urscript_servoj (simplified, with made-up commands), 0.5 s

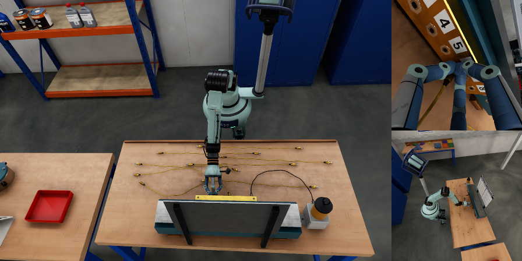R joints 11 37 117 -15 -46 67, 631 -81 68, 90 0 -43, 22 -86 45, 0, tips 0 -8 143, 2 0 140, -2 8 142. Torso joints 280. Base. Camera 1204 -18 1310, -62 -11 -78, -6 99 -10
servoj([0.1873, 0.6380, 2.0362, -0.2547, -0.8056, 1.1642])
rq_move(255)
set_thumb([0.000, -0.008, 0.143])
set_index([0.002, 0.000, 0.140])
set_middle([-0.002, 0.008, 0.142])
set_torso([0.280])
set_base([0.000, 0.000, 0.0000])

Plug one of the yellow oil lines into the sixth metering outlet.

servoj([0.1898, 0.6363, 2.0310, -0.2581, -0.7950, 1.1672])
set_thumb([0.000, -0.006, 0.142])
set_index([0.001, 0.000, 0.141])
set_middle([0.000, 0.001, 0.141])
set_base([0.000, 0.000, -0.0003])
